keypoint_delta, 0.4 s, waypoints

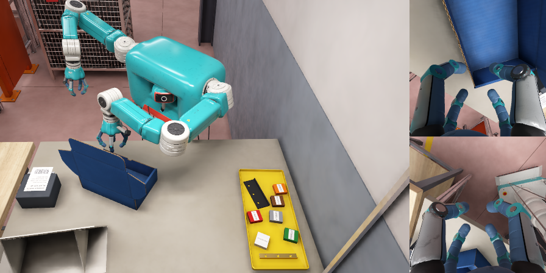R -539 896 1182, -8 99 -10, 99 7 -14, 39, tips 0 -26 123, 27 0 123, 0 26 123, -26 0 123. L -308 915 866, -7 99 -12, 14 -11 -98, 50, tips 0 32 123, 32 0 123, 0 -32 124, -32 0 123. Base. Camera 1061, 5 70 72, 100 -7 0

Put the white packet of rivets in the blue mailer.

R500500500496500501505500499t500500500i499500500m500500500r500500500 L543490484503497482498501519t500513500i513500500m500488499r487500500 B500500500
